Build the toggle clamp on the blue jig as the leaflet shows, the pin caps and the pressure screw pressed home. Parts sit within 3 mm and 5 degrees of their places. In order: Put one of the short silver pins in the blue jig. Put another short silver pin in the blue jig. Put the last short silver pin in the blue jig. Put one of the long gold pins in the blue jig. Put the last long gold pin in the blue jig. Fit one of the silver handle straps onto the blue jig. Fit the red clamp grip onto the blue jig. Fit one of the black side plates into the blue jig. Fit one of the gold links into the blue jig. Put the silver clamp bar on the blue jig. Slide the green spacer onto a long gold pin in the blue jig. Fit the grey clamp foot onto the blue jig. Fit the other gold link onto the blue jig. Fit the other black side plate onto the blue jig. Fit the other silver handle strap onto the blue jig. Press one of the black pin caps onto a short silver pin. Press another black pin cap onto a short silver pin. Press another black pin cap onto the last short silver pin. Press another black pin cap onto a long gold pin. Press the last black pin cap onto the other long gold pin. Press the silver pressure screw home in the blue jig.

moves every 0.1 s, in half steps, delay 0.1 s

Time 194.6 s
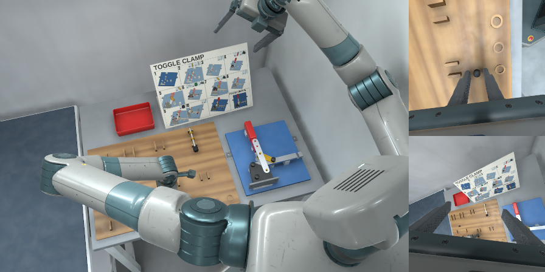C559 R521686447460587529588545486128e606673386 L464821370500600500525500403032e406699340

L502500498500500500468
hold
hold
hold
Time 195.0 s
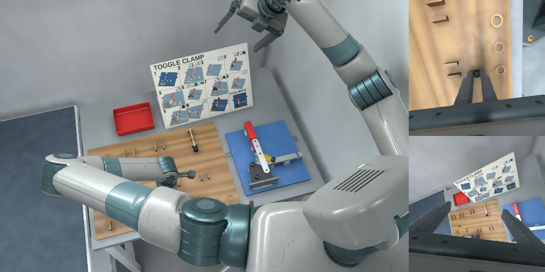C559 R521686447460587529588545486128e607673386 L464821370500600500525500403017e406700340

L502496498
L502486498
L502468498
L504436500e486464495
L510410501
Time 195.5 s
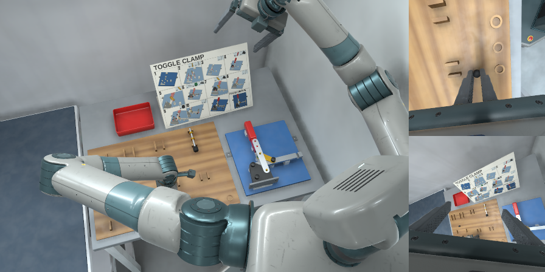C559 R521686447460587529588545486128e607673386 L464819370500600500525500403017e405699340

L537396507
L572400514
L606422522
L631448532
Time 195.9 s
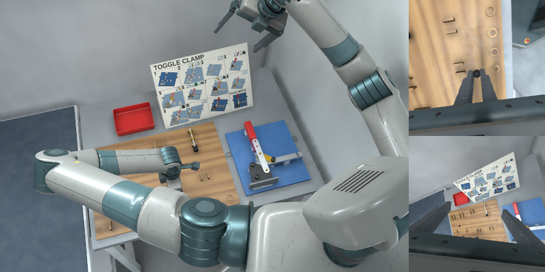C559 R521685447460587529588545486128e607673386 L470804371500600500525500403017e404693340

L646470535e580550607
L652482536
L654488536
L654490534
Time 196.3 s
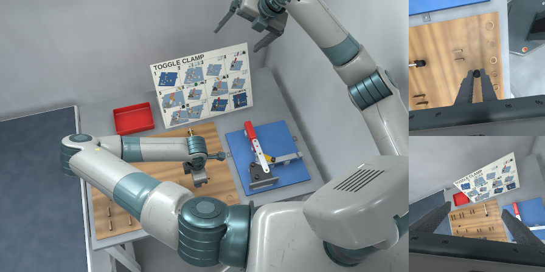C559 R521686447460587529588545486128e606673386 L492799377500600500525500403017e414700354

L654490534
L654492536e629544595
L656492536e635538590
L656492536
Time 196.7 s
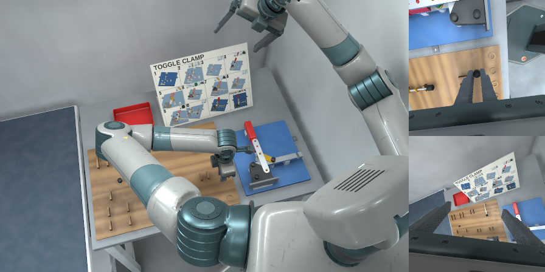C559 R521686447460587529588545486128e606673386 L516798383500600500525500403017e433708370

L656490536
L654492536
L648494535
L637498532
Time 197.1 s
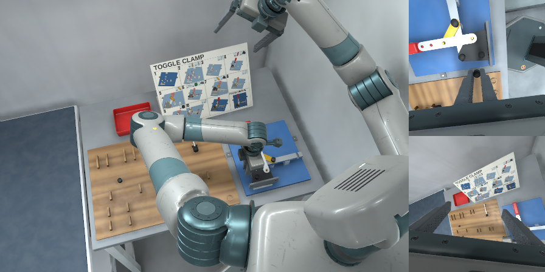C559 R521686447460587529588545486128e606673386 L540797389500600499525500403017e455714382

L609512524
L576526515
L543528508
L520524502
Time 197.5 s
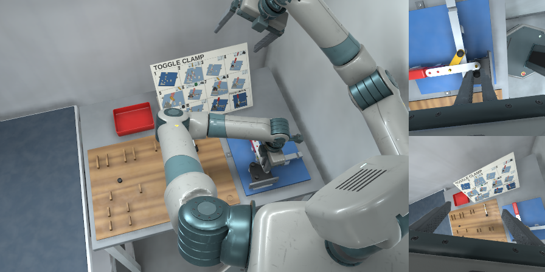C559 R521686447460587529588545486128e606673386 L556800392499600499525500403017e472717387

L508516499
L504510498
L502506498
hold
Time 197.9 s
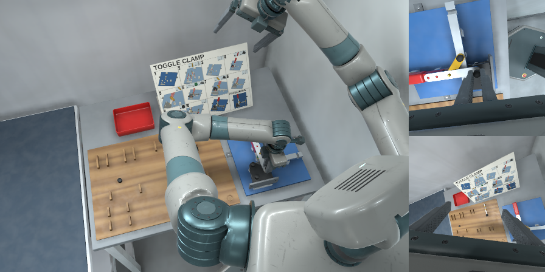C559 R521686447460587529588545486128e606673386 L558802393500600500525500403017e475719386

hold
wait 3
L500502496
L500506496
L500510498e504500500
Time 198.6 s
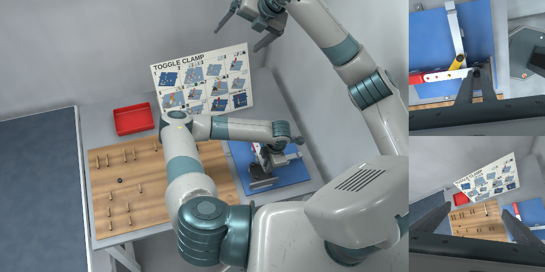C559 R521686447460587529588545486128e606673386 L558803393500600500525500403017e475719386

L502512498e504500500
L502514498
L502514498
L502514498
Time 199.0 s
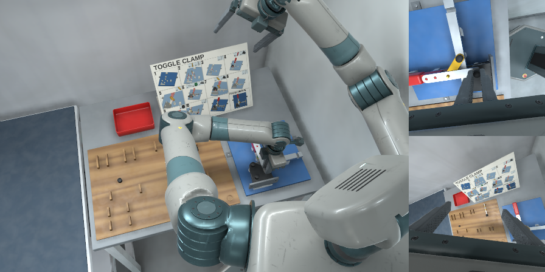C559 R521686447460587529588545486128e606673386 L558805393500600500525500403017e475720386

L502514498
L500518498
L500522498
L500524498
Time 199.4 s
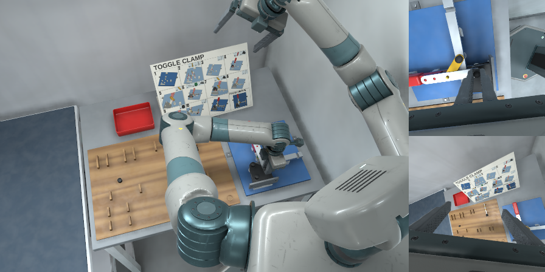C559 R521685447460587529588545486128e606673386 L558806393500600500525500403017e475720386

L500526496
L500500498
L500498498
hold
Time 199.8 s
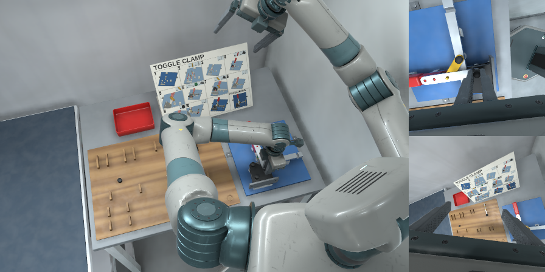C559 R521686447460587529588545486128e606673386 L558806393500600500525500403017e475720386

hold
hold
hold
L500494496
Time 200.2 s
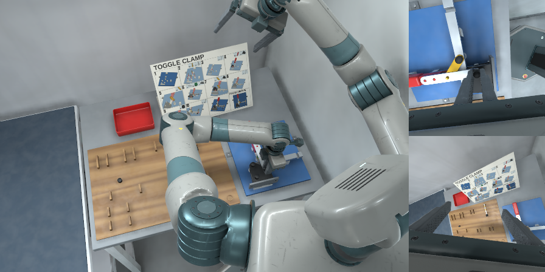C559 R521686447460587529588545486128e606673386 L558806393500600500525500403017e475720386

L500492496
hold
hold
hold
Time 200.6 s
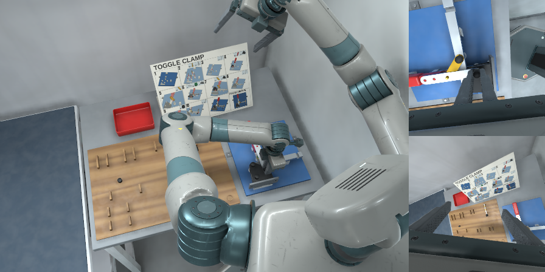C559 R521686447460587529588545486128e606673386 L558806393500600500525500403017e475720386

L502498496500500500500
hold
hold
hold
L502498498500500500500
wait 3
L502498498500500500510
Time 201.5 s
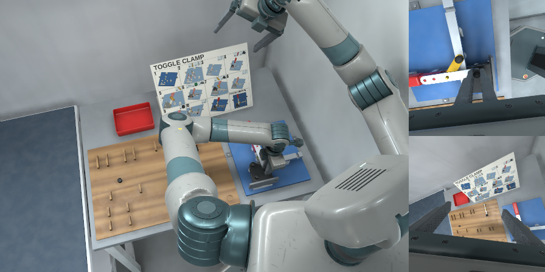C559 R521686447460587529588545486128e606673386 L558806393501600500525500403017e475721385

L502498498500500500508
hold
L498490498
L494476497500498502500
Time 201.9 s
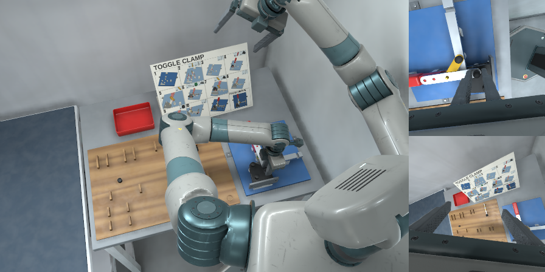C559 R521686447460587529588545486128e606673386 L558806393501600500525500403025e475720385

L474460496
L447452495500500502507
L411456494
L381470493
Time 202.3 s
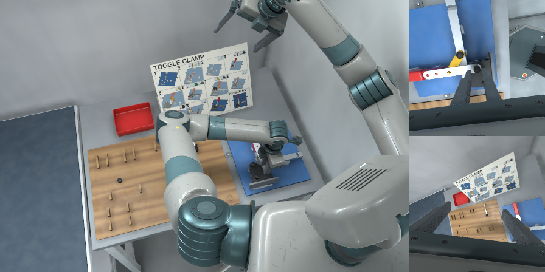C559 R521686447460587529588545486128e606673386 L553801393500600500525500403032e468717386

L361484491
L351494492
L346498490e366460444
L346500490e370456438
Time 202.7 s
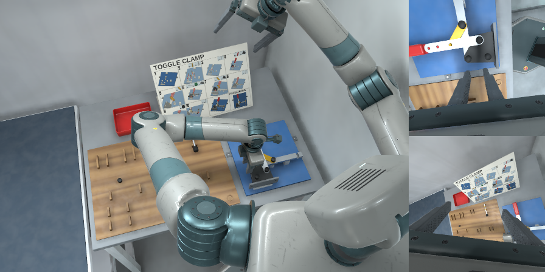C559 R521686447460587529588545486128e606673386 L535798392500600500525500403032e453713381

L348500490e375454431
L348502490e383452426
L348502490
L346502490
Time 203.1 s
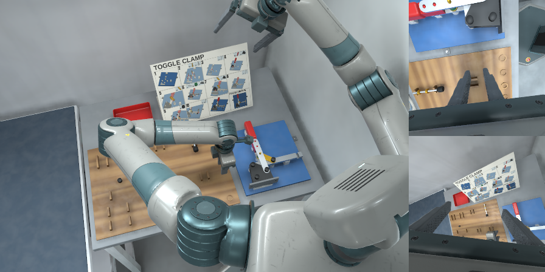C559 R521686447460587529588545486128e606673386 L511799391500600500525500403032e432706371

L346500490
L346500490
L346500490
L347500492
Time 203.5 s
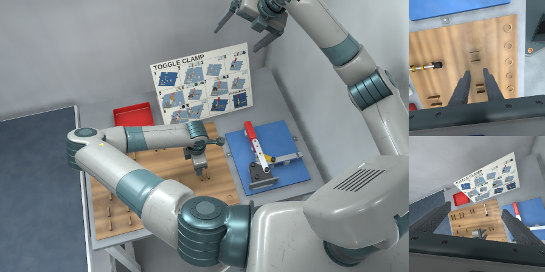C559 R521686447460587529588545486128e606673386 L486799390500600500525500403032e416699357

L347500492
L347500492
L346500490
L346500490
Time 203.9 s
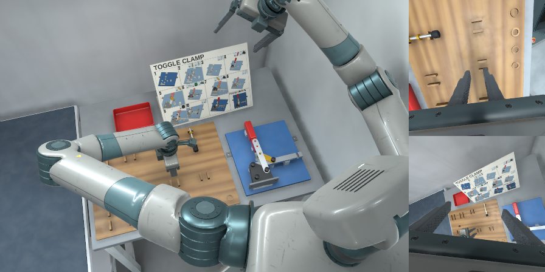C559 R521686447460587529588545486128e607673386 L462800390500600500525500403032e405691343

L346500490
L347500492
L347502492
L347502492
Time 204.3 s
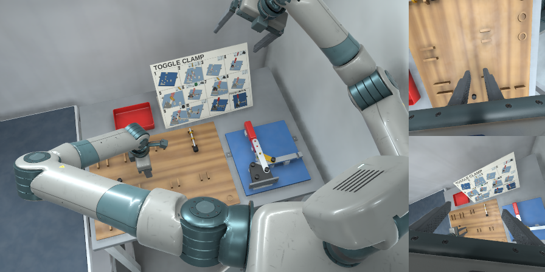C559 R521686447460587529588545486128e607673386 L438800389500600500525500403032e398684332

L359512491
L375524491
L407534492
L445538497e505510514
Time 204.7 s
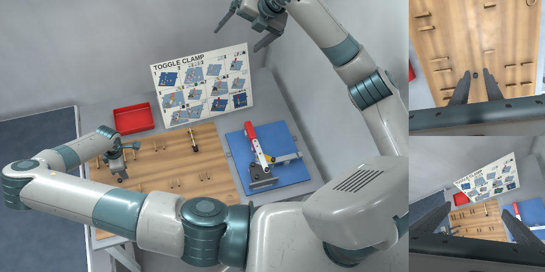C559 R521686447460587529588545486128e607673386 L416802388500600500525500403032e395680325

L476532498
hold
hold
hold
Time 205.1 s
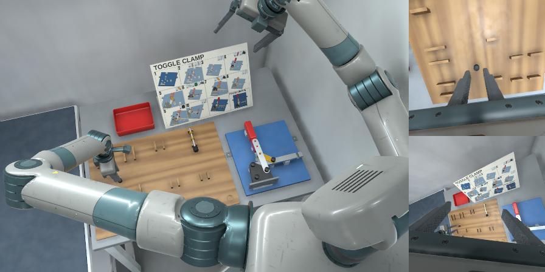C559 R521686447460587529588545486128e607673386 L409808388500600500525500403032e396682327

L502498496
hold
hold
L502502498
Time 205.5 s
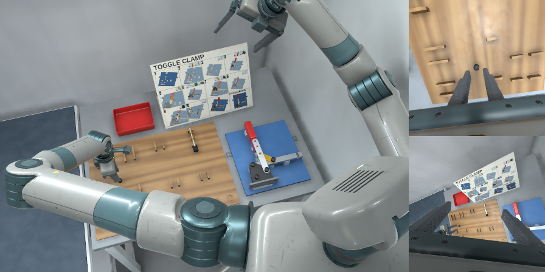C559 R521686447460587529588545486128e607673386 L409808388500600500525500403032e396682327

L502510498
L502526498
L502542498
L504550500
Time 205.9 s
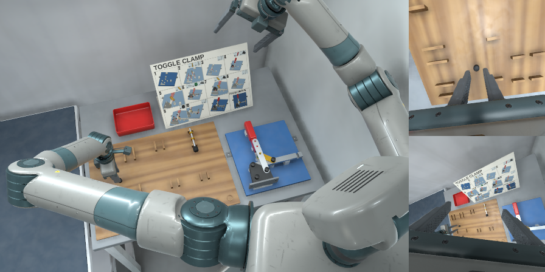C559 R521686447460587529588545486128e607673386 L409811388500600500525500403032e396683327

L502550500
L502542500
L502534498
L502522496
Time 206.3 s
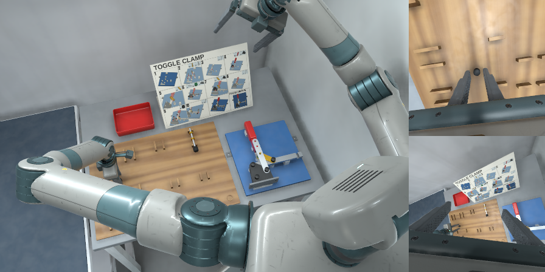C559 R521686447460587529588545486128e607673386 L409819388500600500525500403032e398687331

hold
hold
L502500498500498500468
hold
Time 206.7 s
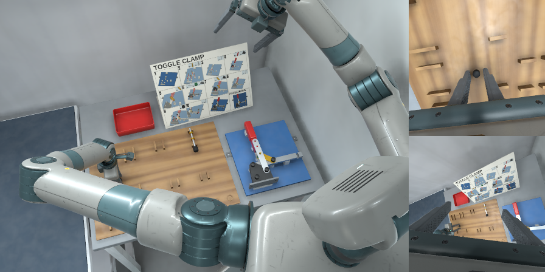C559 R521686447460587529588545486128e607673386 L409821388500600500525500403029e399689332

hold
L502496498500500500500
hold
L502490498
L502478498
L502454498
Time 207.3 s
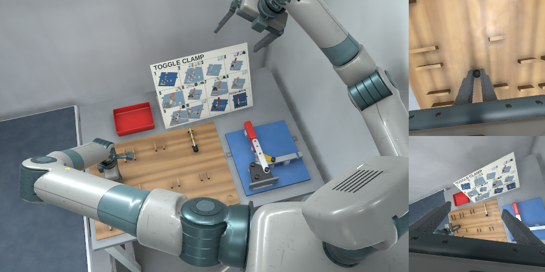C559 R521686447460587529588545486128e607673386 L409821388500600500526500403017e399689332

L504426500
L522406502
L549396506
L583408510
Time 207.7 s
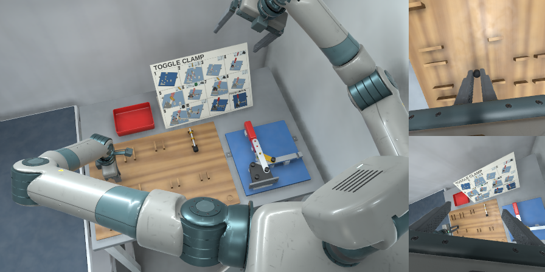C559 R521686447460587529588545486128e607673386 L410810388500600500526500403017e396682327

L612432516
L632458520
L643478523e523522558
L647488523
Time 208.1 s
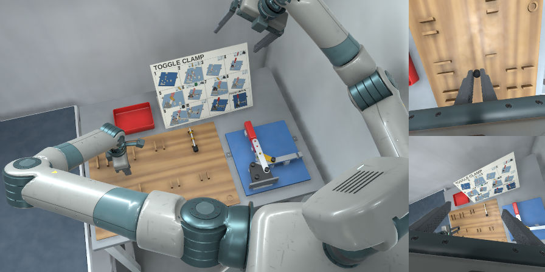C559 R521686447460587529588545486128e607673386 L424800390500600500526500403017e396681328

L649492523
L649494523
L649494523
L649494523
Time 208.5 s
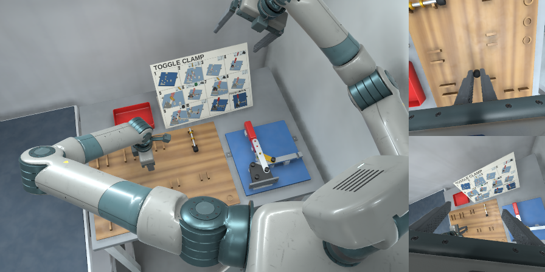C559 R521686447460587529588545486128e607673386 L446799394500600500526500403017e401686338

L651494522
L649492523e566542590
L651492522e575540594
L649492523
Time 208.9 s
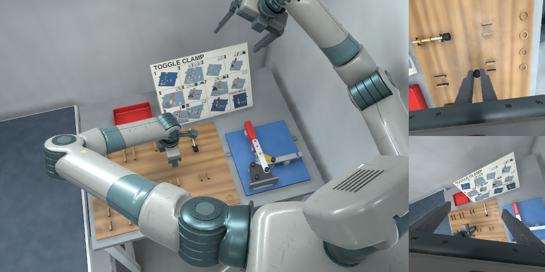C559 R521686447460587529588545486128e607673386 L469798398500600500526500403017e410693351

L649492523
L649494523
L649494523
L649494523
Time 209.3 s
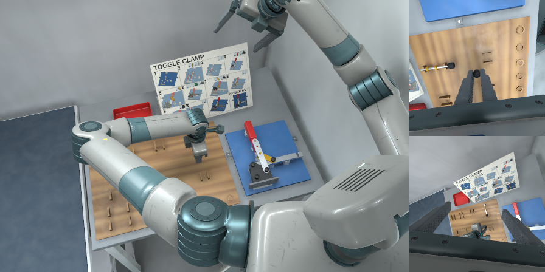C559 R521686447460587529588545486128e606673386 L492798402500600500526500403017e423699365

L649494523e614532580
L651492522e617528576
L649492523e623524571
L651494522e626524565
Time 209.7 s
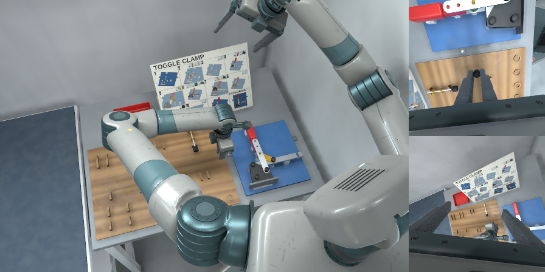C559 R521686447460587529588545486128e606673386 L515797406500600500526500403017e440705377

L649494523
L645496521
L636500520
L610510514
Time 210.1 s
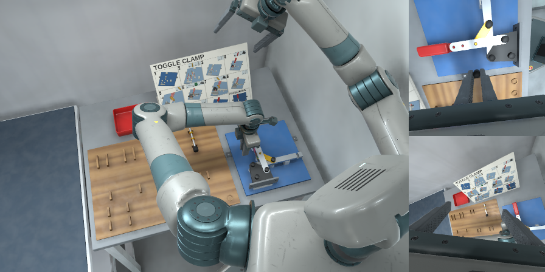C559 R521686447460587529588545486128e606673386 L541797410500600499526499403017e464709388

L575524509
L541528504
L518526500
L508518499
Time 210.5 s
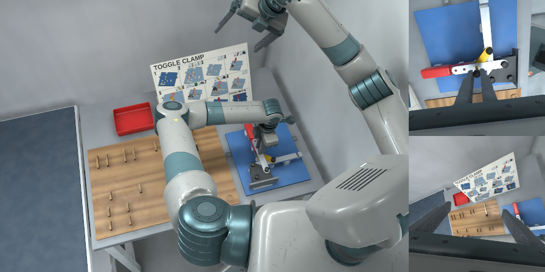C559 R521686447460587529588545486128e606673386 L552800411499600499526500403017e473712389

L504512498
hold
L502502498
hold
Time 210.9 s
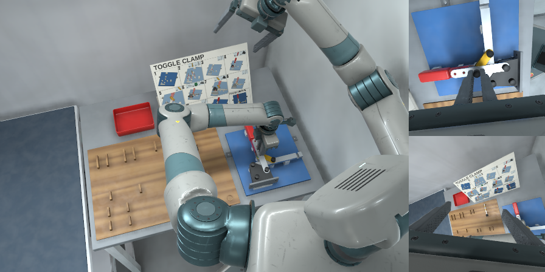C559 R521686447460587529588545486128e606673386 L553802412500600500526500403017e474714389

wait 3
L500500496
hold
L500502496
L500504498
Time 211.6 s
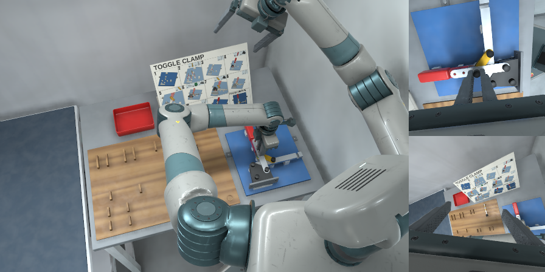C559 R521686447460587529588545486128e606673386 L553803411500600500526500403017e474714389

L500508498
L500510498
L502512498
L502512498
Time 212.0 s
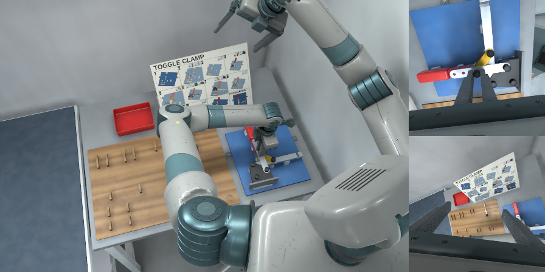C559 R521686447460587529588545486128e606673386 L552804411500600500526500403017e474714388

L502514498
L502514498
L502514496
L502520496
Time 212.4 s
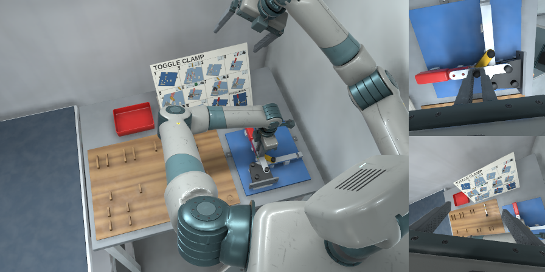C559 R521685447460587529588545486128e606673386 L553806412500600500526500403017e474715388

L500524496
L500526496
hold
L500500498
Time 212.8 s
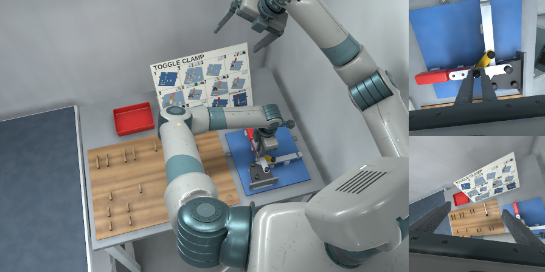C559 R521685447460587529588545486128e606673386 L553806412500600500526500403017e475716388

hold
hold
hold
hold
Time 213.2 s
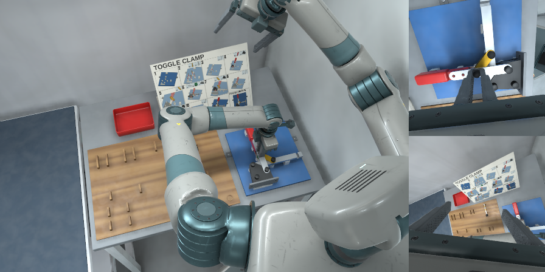C559 R521686447460587529588545486128e606673386 L553806412500600500526500403017e474716388

hold
L500496496
L500492496
hold
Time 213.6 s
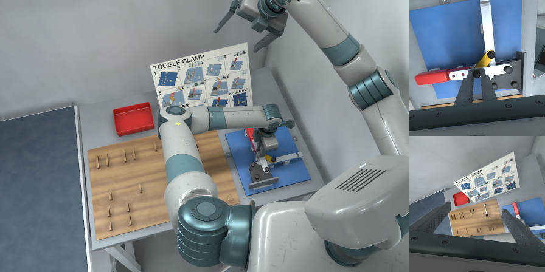C559 R521686447460587529588545486128e606673386 L553806412500600500526500403017e474716388

hold
hold
hold
L502496496
hold
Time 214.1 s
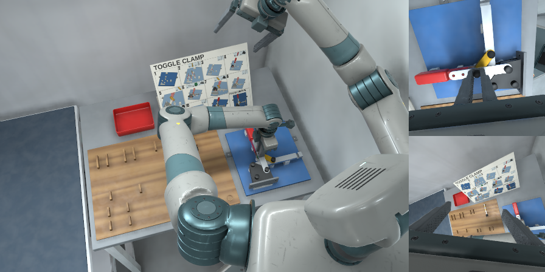C559 R521686447460587529588545486128e606673386 L553806412500600500526500403017e474716388

L502496496500500500500
hold
L502496496500500500510
L502496496500500500508
L500498498
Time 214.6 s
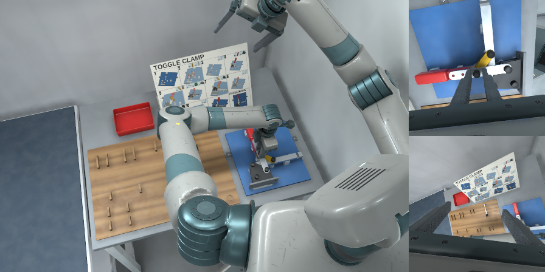C559 R521686447460587529588545486128e606673386 L553806411500600500526500403025e474716388

hold
L500494500
L496482500
L484468503
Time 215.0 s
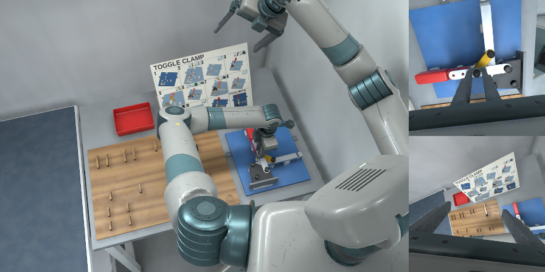C559 R521686447460587529588545486128e606673386 L553806411500600500526500403025e474716388

L457458514500500498500
L428458525502500496520
L397470538501500494500
L378484545501500494500
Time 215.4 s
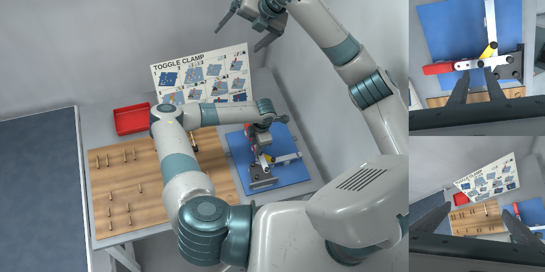C559 R521686447460587529588545486128e606673386 L546800414502600501526500403045e468712388

L366494550501500492500
L362500551503500492500e398472461
L360502551503500492500
L360502551503500492500
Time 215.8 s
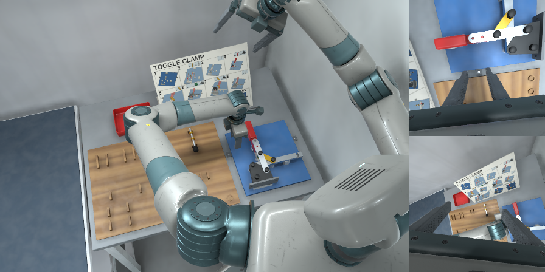C559 R521686447460587529588545486128e606673386 L525799422506600501525500403045e451708383

L360502553503500492500
L360504553503500492500
L358506553503500492500
L364514551503498492500
